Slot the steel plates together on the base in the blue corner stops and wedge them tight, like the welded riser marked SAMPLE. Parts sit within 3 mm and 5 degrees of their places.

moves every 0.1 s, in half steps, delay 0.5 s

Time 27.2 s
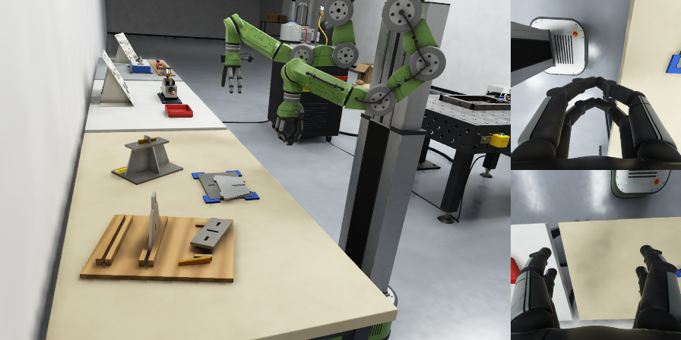C521 R477573680500600500531500405126t518426647i518574647m482574647r482426647e550533668 L537604599501600500406501467000t518505645i518495645m482495645r482504644e607554570

L443518430500502503500t500518497r500523497
L442516429
L443516428498502501500
L443516428i500499500
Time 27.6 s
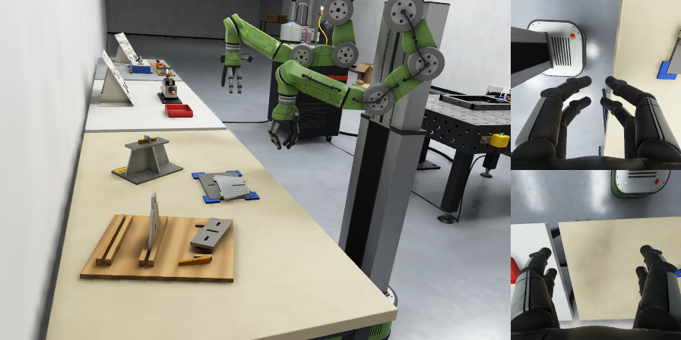C521 R477572680500600500531500405126t518426647i518574647m482574647r482426647e550533668 L531605592502600500405502467043t518533650i518474649m482474649r482527649e604553571

L444518429498502501500
L443516430500504503500
L442516429
L442516429
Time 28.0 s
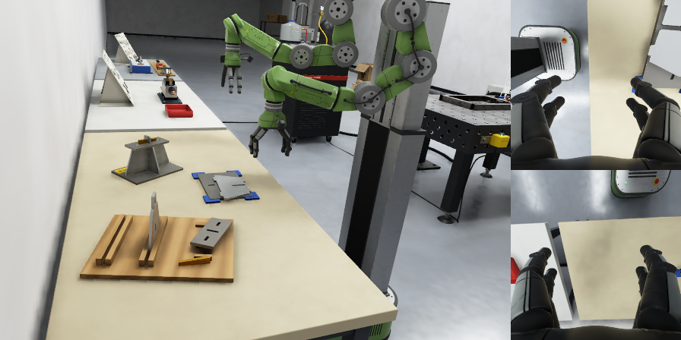C521 R477573680500600500531500405126t518426647i518574647m482574647r482426647e550533668 L519609577501600501405501469103t518559647i518441647m482441647r482559647e596553571

L444516429
L448514434500502503500
L453512443
L467508458497502502500
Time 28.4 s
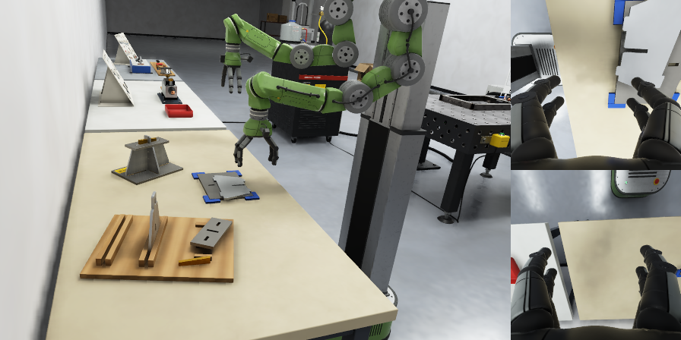C521 R477573680500600500531500405126t518426647i518574647m482574647r482426647e550533668 L506613563501600501404501471104t518560647i518440647m482440646r482560647e584552568

L480504475
L493502488
hold
hold
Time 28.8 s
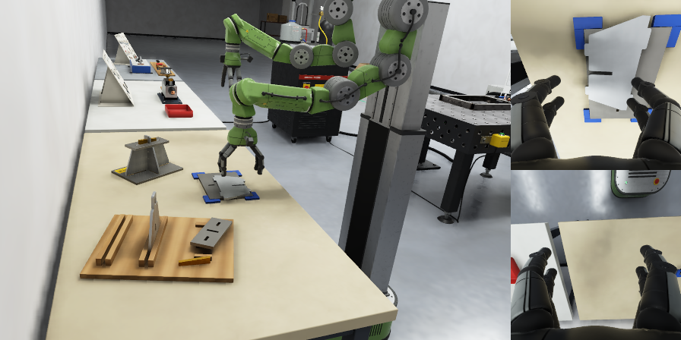C521 R477573680500600500531500405126t518426647i518574647m482574647r482426647e550533668 L495617549501600501404501472104t518560647i518440647m482440646r482560647e572550563

hold
hold
hold
hold
